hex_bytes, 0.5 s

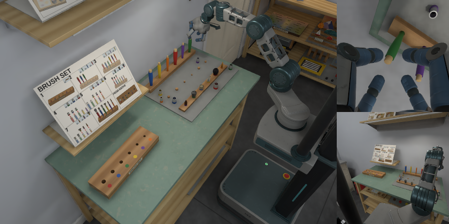R 159 1000 1486, -29 88 37, -80 0 -61, 49, tips 0 -34 157, 34 0 157, 0 34 157, -34 0 157. Base. Camera 1184, 0 76 65, 100 0 0

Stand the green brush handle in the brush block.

8037F8848800800800C768008677D975C8007CB80075C7CB8A48007CB800800800
